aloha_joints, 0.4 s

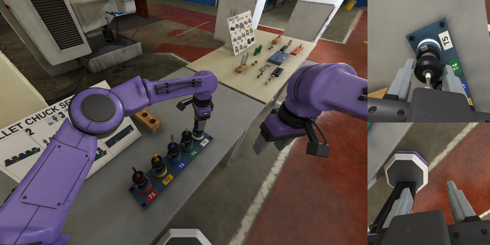R joints 155 68 49 131 -24 -113 81, 356 -248 1103, 1 0 -100, 19 -98 0, 59. L joints 110 -9 58 55 -26 -90 2, 559 -70 977, 0 0 -100, -98 -21 0, 49. Torso joints 757. Base. Head 0 49. Camera 128 0 1470, 66 0 -75, 0 -100 0
[1.916, -0.152, 1.010, 0.956, -0.459, -1.569, 0.029, 0.53, 2.702, 1.186, 0.859, 2.280, -0.414, -1.977, 1.419, 0.63, 0.757, 0.000, 0.000, 0.000, -0.001, 0.849]

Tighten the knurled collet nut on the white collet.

[1.915, -0.153, 1.010, 0.954, -0.458, -1.570, 0.029, 0.44, 2.702, 1.186, 0.859, 2.280, -0.414, -1.977, 1.419, 0.63, 0.757, 0.000, 0.000, 0.000, -0.002, 0.849]
